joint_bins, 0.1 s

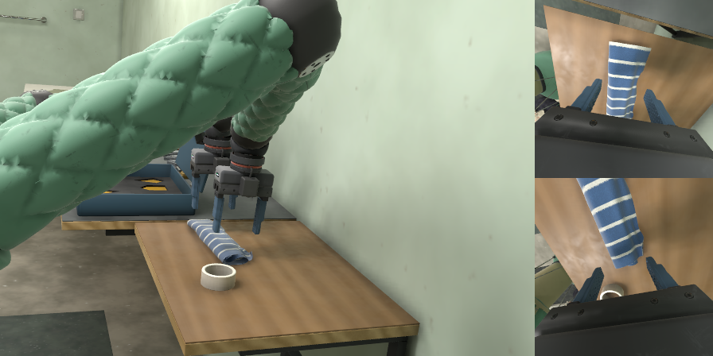R joints 124 2 -119 93 -50 65 167, 687 233 73, -5 1 -100, 99 -9 -5, 75. L joints 98 64 -87 114 96 -98 -45, 689 380 77, 0 0 -100, 100 -10 0, 75. Torso joints 477. Camera 215 -846 476, 43 87 -24, 90 -41 11

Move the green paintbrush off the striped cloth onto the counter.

130 128 128 131 125 127 126 184 127 128 129 128 130 130 130 180 128
